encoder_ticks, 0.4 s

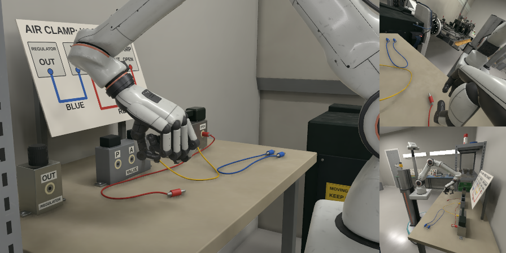R joints 4 30 92 -53 114 138, 512 -124 84, 1 -18 -98, -99 -13 1, 13, tips 24 42 155, 24 92 157, 9 61 105, -14 57 94, -30 55 84. Torso joints 497. Base. Camera 146 676 338, 35 -92 -19, -93 -36 0
2094,2389,3099,1446,3350,3618,13,24,42,155,24,92,157,9,61,105,-14,57,94,-30,55,84,497,0,0,2048

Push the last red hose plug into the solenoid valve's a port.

2142,2438,3045,1519,3384,3720,12,24,43,155,24,91,156,9,62,106,-14,57,94,-29,55,84,497,0,0,2048
